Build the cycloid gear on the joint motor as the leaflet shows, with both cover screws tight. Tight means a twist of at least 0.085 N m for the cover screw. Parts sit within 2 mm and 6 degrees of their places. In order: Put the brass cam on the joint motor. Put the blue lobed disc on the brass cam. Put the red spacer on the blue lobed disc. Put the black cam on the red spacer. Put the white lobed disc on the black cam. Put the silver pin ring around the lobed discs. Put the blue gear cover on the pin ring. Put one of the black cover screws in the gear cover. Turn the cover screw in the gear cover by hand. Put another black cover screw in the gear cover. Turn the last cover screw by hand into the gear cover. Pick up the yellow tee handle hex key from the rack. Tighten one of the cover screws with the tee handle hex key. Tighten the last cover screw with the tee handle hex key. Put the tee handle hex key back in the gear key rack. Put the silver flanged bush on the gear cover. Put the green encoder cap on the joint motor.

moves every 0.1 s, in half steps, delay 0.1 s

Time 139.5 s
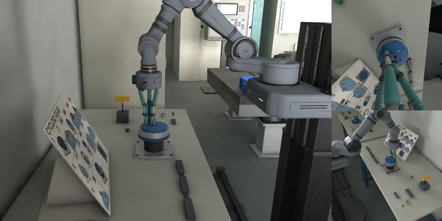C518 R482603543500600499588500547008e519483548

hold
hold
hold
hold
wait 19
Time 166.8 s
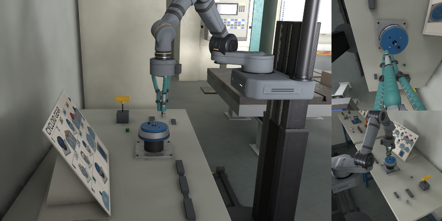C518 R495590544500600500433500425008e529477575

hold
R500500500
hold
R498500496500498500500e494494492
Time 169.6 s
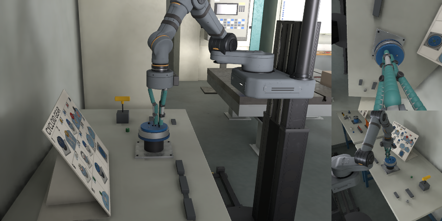C518 R493600534500600500455499411008e523484563

R499506498
hold
R500502500
hold
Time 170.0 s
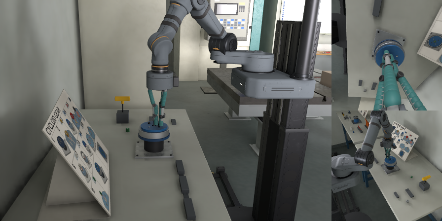C518 R493601534500600500455500411008e523485563

hold
hold
R500502500
hold
R500504500
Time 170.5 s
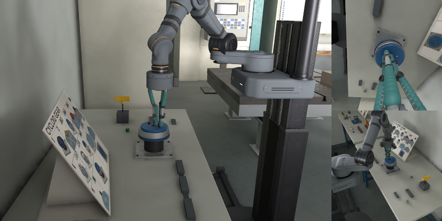C518 R493601534500600500455499411008e523485563

R500504500
R500506500
R500506500
R500504500
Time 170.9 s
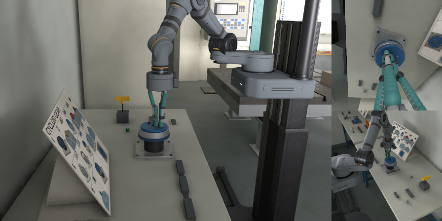C518 R493602534500600500455500411008e522486563

R500504500
hold
hold
hold
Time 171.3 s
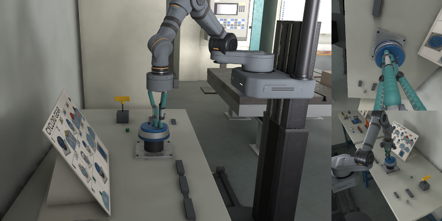C518 R492602534500600499455499411008e522486563

R500504500502504499500
R500504500502526499500
R500504500500552500500
R500504500500576500500
R500504500500592500500
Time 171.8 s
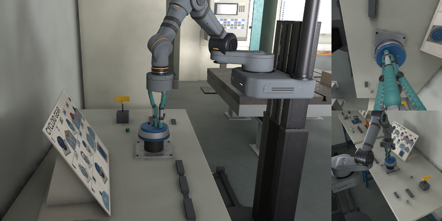C518 R492602534500600500439500421008e522486562

R500504500499600498500
R500504500499600498500
R500504500500600500500e500506504
R500504500500600500500
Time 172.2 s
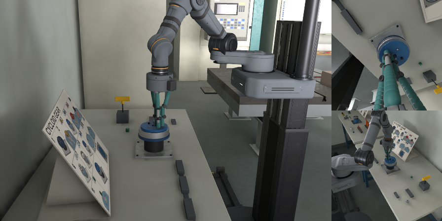C518 R492602534500600500402500479008e522486562

R500504500498600501500
R500502500497598499500
R500504500499598498500
R500504500500600500500
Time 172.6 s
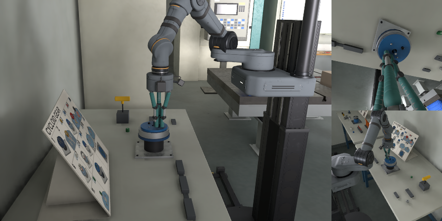C518 R492602534500600500413500550008e522486563

R500504500500600500500
R500504500499600498500
R500502500499600498500
R500502500500598500500
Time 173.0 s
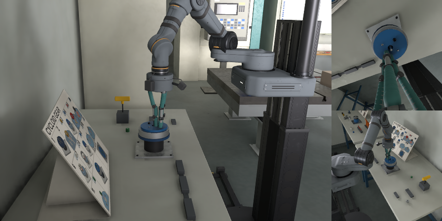C518 R492603534500600500469500595008e522486562

R500502500500598500500
R500502500500600500500
R500502500500600500500
R498504501500598500500
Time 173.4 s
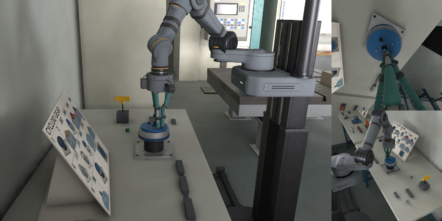C518 R492603534500600500541500591008e521485562

R500504500500598500500
R500504500500600500500
R500504500500600500500
R500502500500600500500
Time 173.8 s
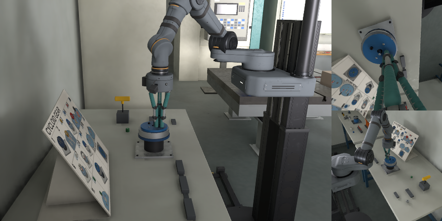C518 R492603534500600500592500540008e521485561

R500502500500598500500
R500502500500596500500e502504504
R500502500500586500500
R500502500498568501500
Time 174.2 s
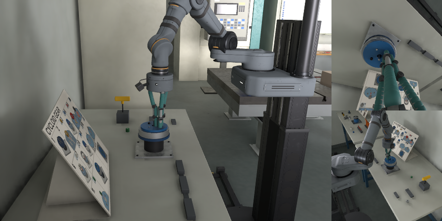C518 R492603534499600500595501469008e521485561

R500502500500538500500
R500502500500514500500
hold
hold
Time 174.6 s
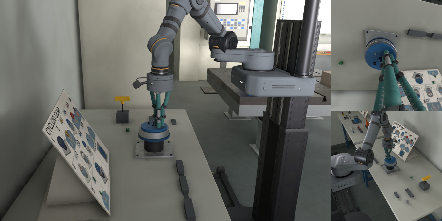C518 R492603534499600500580501440008e521485562

R500502500499498498514
R500502500499498498504
R500502500500494500500
R500500500500472500500
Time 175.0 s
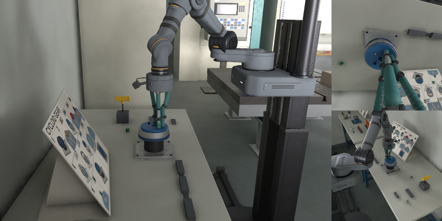C518 R493603534500600500580500440015e521485562

R500500500500444500500
R500500500500418500500
R500500500500402500500
R500500500500396500500
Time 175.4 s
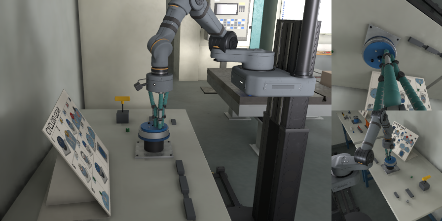C518 R492603534500600500597500474012e521485562

R500500500501396502500
R500500500500396500500
R500500500500394500500
R498500501500394500500
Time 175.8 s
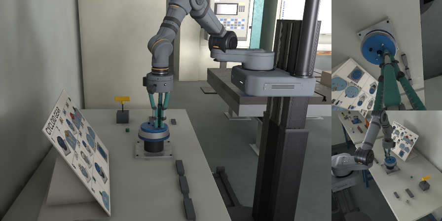C518 R493603534500600500587500549012e521485561

R500500500500396500500
R500500500500396500500
R500500500500394500500
R500500500500394500500
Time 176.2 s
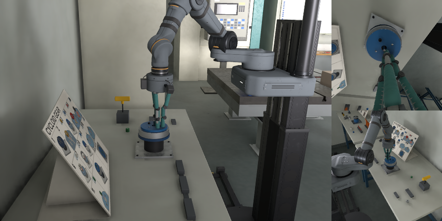C518 R492603534500600500528500596012e521485561

R500500500500396500500
R500500500500396500500
R500498500500394500500
R500498500500394500500e502506506
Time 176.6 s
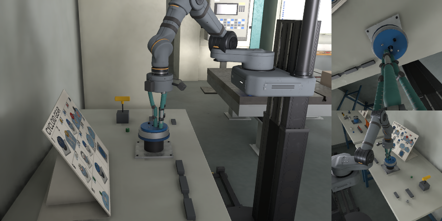C518 R492603534500600500452500588012e521485562

R500500500500396500500
R500502500500396500500
R499500498500394500500
R499500498500394500500
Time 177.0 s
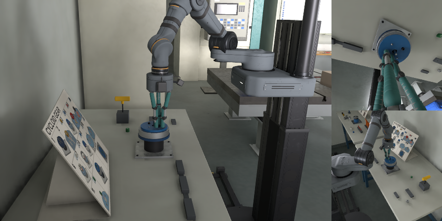C518 R492603534500600499404500528012e522486562

R500500500501396502500
R501500502501396502500
R501500502502394499500
R500500500502394499500
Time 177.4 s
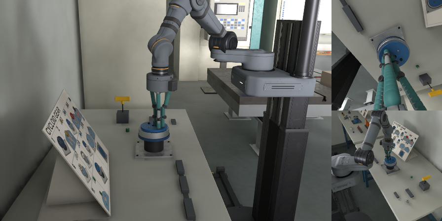C518 R492603534500600500412499453012e522486562

R499500498500396500500
R499500498500396500500
R500500500500398500500
R500500500500410500500
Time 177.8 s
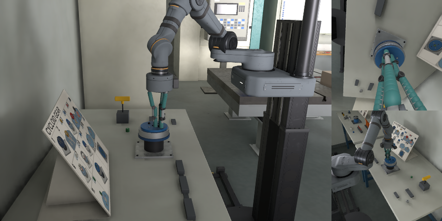C518 R492603534500600500471500404012e521486562

R498500501500428500500
R498500501500458500500
hold
hold
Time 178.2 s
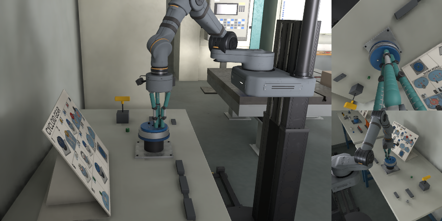C518 R492603534500600500523500403012e521486562

hold
R500500500501500502494
hold
hold
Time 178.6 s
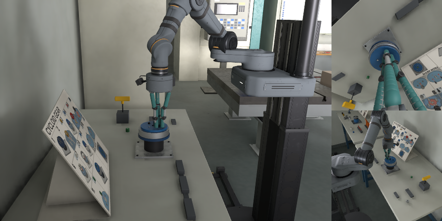C518 R492603534500600500523501403010e521486562

hold
hold
R499500498498500501496
R499500498498516501500
